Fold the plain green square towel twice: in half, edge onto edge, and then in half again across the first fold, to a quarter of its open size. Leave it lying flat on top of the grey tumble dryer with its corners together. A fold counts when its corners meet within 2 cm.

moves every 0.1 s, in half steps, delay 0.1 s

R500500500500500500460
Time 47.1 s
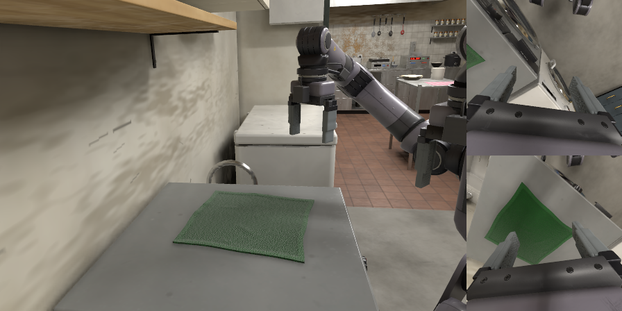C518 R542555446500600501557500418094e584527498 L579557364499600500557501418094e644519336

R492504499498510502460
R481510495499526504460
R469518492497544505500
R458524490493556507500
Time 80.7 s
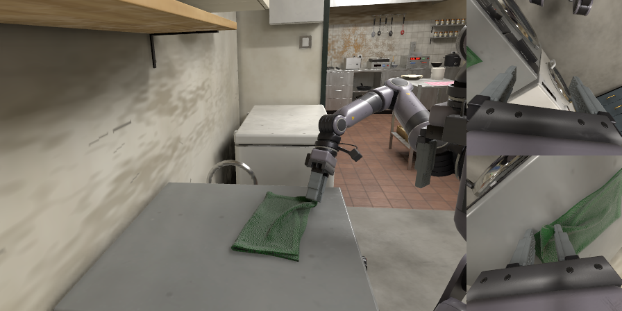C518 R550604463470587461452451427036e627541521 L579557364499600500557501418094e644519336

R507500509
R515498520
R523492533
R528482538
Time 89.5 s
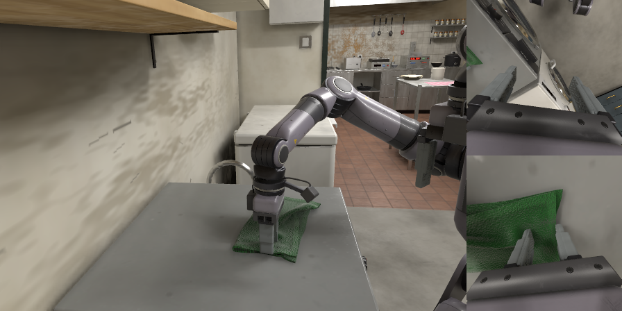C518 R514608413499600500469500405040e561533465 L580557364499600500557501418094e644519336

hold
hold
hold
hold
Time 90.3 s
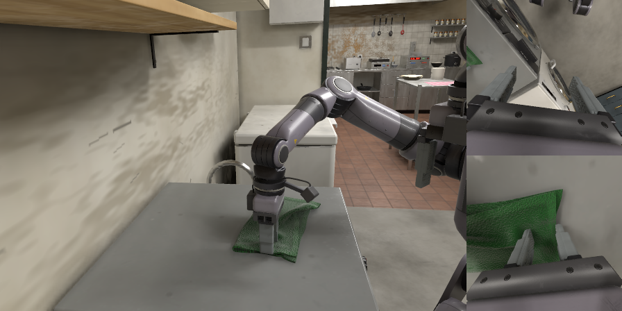C518 R514608413499600500469500405040e561533465 L580557364499600500557501418094e644519336

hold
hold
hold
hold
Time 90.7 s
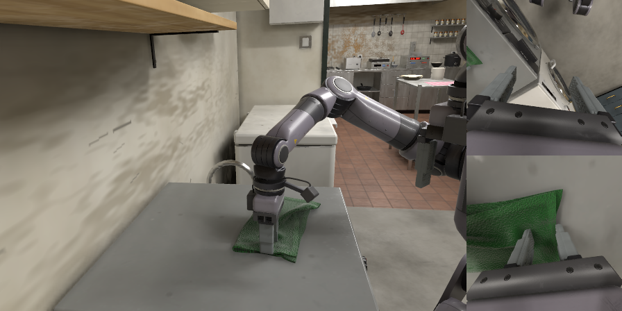C518 R514608413499600500469500405040e561533465 L580557364499600500557501418094e644519336

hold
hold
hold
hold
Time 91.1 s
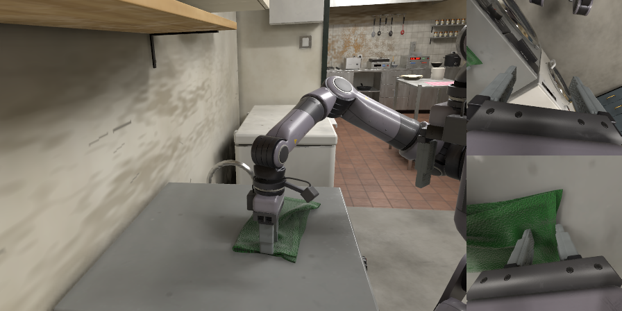C518 R514608413499600500469500405040e561533465 L580557364499600500557501418094e644519336

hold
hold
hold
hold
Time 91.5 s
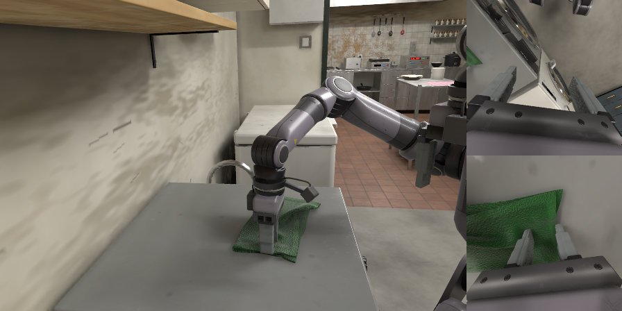C518 R514608413499600500469500405040e561533465 L580557364499600500557501418094e644519336

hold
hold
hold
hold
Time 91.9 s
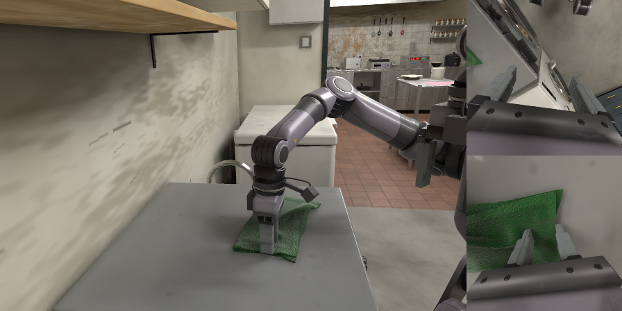C518 R514608413499600500469500405040e561533465 L580557364499600500557501418094e644519336

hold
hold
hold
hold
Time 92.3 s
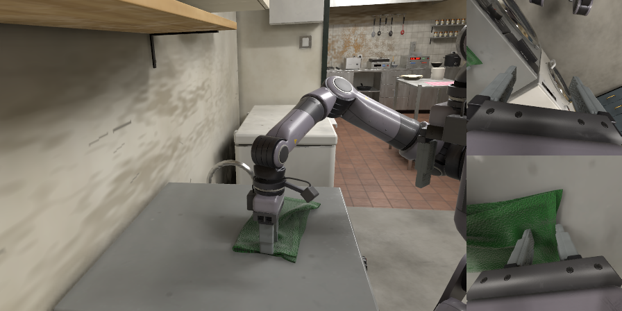C518 R514608413499600500469500405040e561533465 L580557364499600500557501418094e644519336

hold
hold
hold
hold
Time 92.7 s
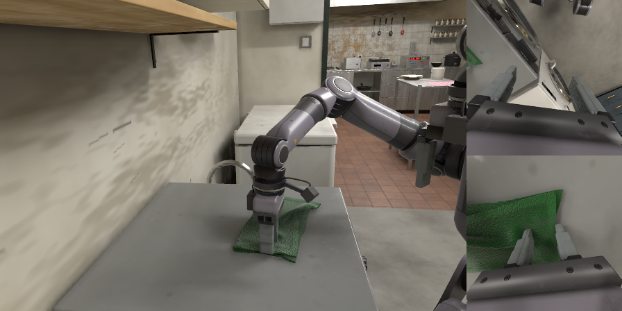C518 R514608413499600500469500405040e561533465 L580557364499600500557501418094e644519336

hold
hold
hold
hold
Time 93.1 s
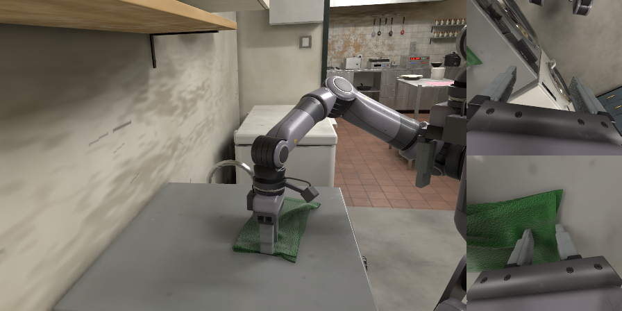C518 R514608413499600500469500405040e561533465 L580557364499600500557501418094e644519336

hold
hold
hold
R500492500
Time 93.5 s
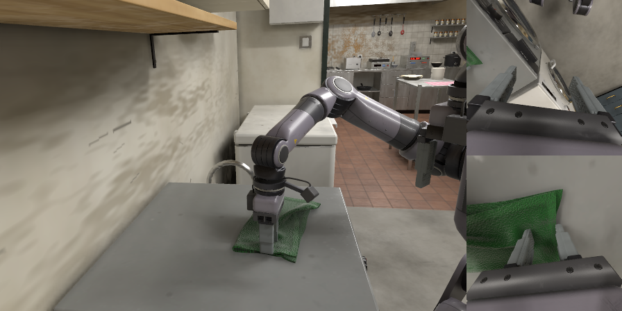C518 R514608413499600500469500405040e561533465 L580557364499600500557501418094e644519336

R500478502500502498500
R505464521
R511456551
R515460575
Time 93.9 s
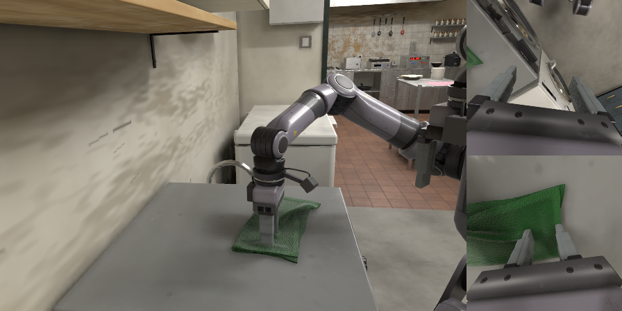C518 R515601418500600500469500405041e564531471 L579557364499600500557501418094e644519336

R516474585
R517486588
R517492592
R517494592
